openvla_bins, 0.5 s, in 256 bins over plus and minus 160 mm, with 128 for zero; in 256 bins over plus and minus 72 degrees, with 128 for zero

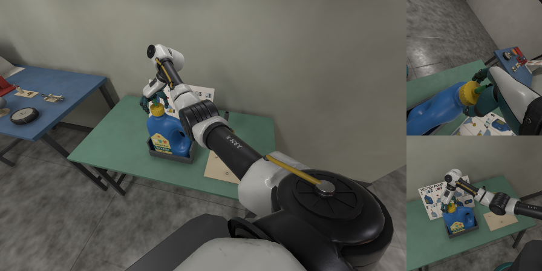R -212 -126 732, 0 65 76, -95 24 -21, 69, tips 15 5 125, 24 89 126, 6 88 126, -10 40 66, -21 39 59. Base. Head -36 49. Camera 804, 1 -65 -76

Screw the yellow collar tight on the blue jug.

128 128 128 128 128 128 138 128 131 128 128 123 128 128 122 128 128 128 128 128 128 128 128 128 128 128 128
